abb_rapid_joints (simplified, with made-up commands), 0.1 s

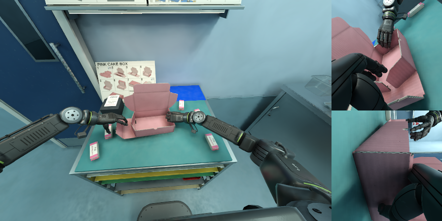R joints 43 40 -63 85 109 -24 -108, 585 -77 902, 69 29 -67, -16 95 25, 7, tips 10 31 102, 18 49 105, 4 51 105, -11 53 102, -24 55 91. L joints 51 66 -62 104 107 -47 -48, 488 213 973, 9 -18 -98, -37 91 -20, 81, tips 13 8 104, 18 -86 105, 4 -87 105, -11 -87 102, -23 -85 87. Torso joints 781. Base. Head -5 46. Camera 133 -6 1452, 69 -6 -72, -9 -100 0
T_ROB_R: MoveAbsJ [42.8,39.6,-62.8,85.5,109.0,-24.2,-108.1], v10, fine, tool0;
T_ROB_R: g_MoveTo 6.6;
T_ROB_R: Set_thumb [10.4,30.9,102.5];
T_ROB_R: Set_index [18.3,49.1,104.6];
T_ROB_R: Set_middle [3.8,51.1,105.1];
T_ROB_R: Set_ring [-10.6,53.1,101.7];
T_ROB_R: Set_little [-24.4,55.5,91.1];
T_ROB_L: MoveAbsJ [51.3,66.2,-62.5,104.4,106.7,-46.7,-47.7], v10, fine, tool0;
T_ROB_L: g_MoveTo 80.6;
T_ROB_L: Set_thumb [12.6,7.9,103.7];
T_ROB_L: Set_index [17.7,-86.1,105.3];
T_ROB_L: Set_middle [3.7,-86.9,105.0];
T_ROB_L: Set_ring [-10.8,-86.6,102.5];
T_ROB_L: Set_little [-23.4,-85.4,87.2];
Set_torso [781.3];
Set_base [0.0,0.0,0.0];
Set_head [-5.1,46.1];

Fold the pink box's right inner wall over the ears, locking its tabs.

T_ROB_R: MoveAbsJ [41.6,38.8,-61.2,84.3,110.7,-25.5,-111.1], v80, fine, tool0;
T_ROB_R: g_MoveTo 7.0;
T_ROB_R: Set_thumb [11.5,32.1,102.0];
T_ROB_R: Set_index [18.7,49.8,104.5];
T_ROB_R: Set_middle [4.1,51.2,104.8];
T_ROB_R: Set_ring [-10.6,54.7,101.9];
T_ROB_R: Set_little [-24.5,56.7,91.1];
T_ROB_L: MoveAbsJ [51.4,66.0,-62.5,104.2,106.7,-46.8,-47.7], v10, fine, tool0;
T_ROB_L: g_MoveTo 80.2;
T_ROB_L: Set_thumb [12.7,8.2,103.6];
T_ROB_L: Set_index [17.7,-86.0,105.6];
T_ROB_L: Set_middle [3.7,-86.5,104.7];
T_ROB_L: Set_ring [-10.8,-86.8,102.4];
T_ROB_L: Set_little [-23.3,-85.6,87.2];
Set_base [0.0,-0.1,0.0];
Set_head [-5.3,46.0];
